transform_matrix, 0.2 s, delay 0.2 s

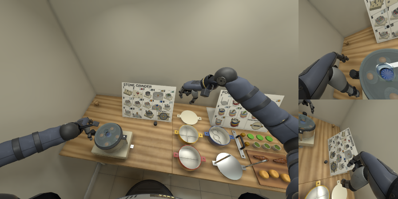R 531 -199 377, 0 0 -100, 70 71 0, 27, tips 14 18 124, 15 75 126, 6 44 74, -10 40 66, -22 39 60. L 438 358 197, 0 0 -100, -94 -34 0, 96, tips 15 10 124, 24 -103 125, 6 -105 125, -10 -40 66, -21 -39 59. Base. Head 0 49. Camera 128 0 831, 66 0 -75, 0 -100 0
right matrix: -0.712 0.702 -0.002 0.531 0.702 0.712 -0.002 -0.199 0.000 -0.003 -1.000 0.377; gripper: 0.027; thumb: 0.014 0.018 0.124; index: 0.015 0.075 0.126; middle: 0.006 0.044 0.074; ring: -0.010 0.040 0.066; little: -0.022 0.039 0.060
left matrix: 0.336 -0.942 0.000 0.438 -0.942 -0.336 0.000 0.358 0.000 0.000 -1.000 0.197; gripper: 0.096; thumb: 0.015 0.010 0.124; index: 0.024 -0.103 0.125; middle: 0.006 -0.105 0.125; ring: -0.010 -0.040 0.066; little: -0.021 -0.039 0.059
base: 0.000 0.000 0.000
head: 0.001 0.850

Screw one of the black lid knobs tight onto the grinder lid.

right thumb: 0.014 0.017 0.124; ring: -0.010 0.040 0.065; little: -0.022 0.040 0.059
left matrix: 0.320 -0.947 0.000 0.438 -0.947 -0.320 0.000 0.356 -0.001 0.000 -1.000 0.195; gripper: 0.054; thumb: 0.015 -0.017 0.124; index: 0.024 -0.080 0.125; middle: 0.006 -0.083 0.125; little: -0.021 -0.040 0.059
head: -0.001 0.848
